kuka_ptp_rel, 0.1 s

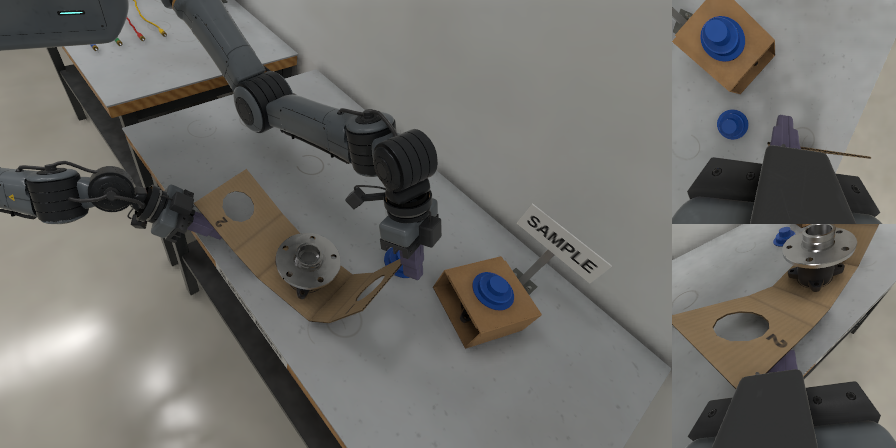R joints 30 5 -56 92 -38 -35 38, 446 221 32, 28 78 -56, 94 -34 0, 0. L joints 53 18 10 60 -14 -92 22, 717 489 163, 35 18 -92, 46 -89 0, 0. Torso joints 408. Base. Camera 954 156 710, -52 35 -78, 40 91 14

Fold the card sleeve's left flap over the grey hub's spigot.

R: PTP_REL {A1 0.11, A2 -0.09, A3 0.03, A4 -0.17, A5 -0.01, A6 0.06, A7 -0.03}
L: PTP_REL {A1 -3.02, A2 -1.42, A3 1.29, A4 6.01, A5 -0.22, A6 -3.25, A7 0.04}
L: GRIP(0.1)
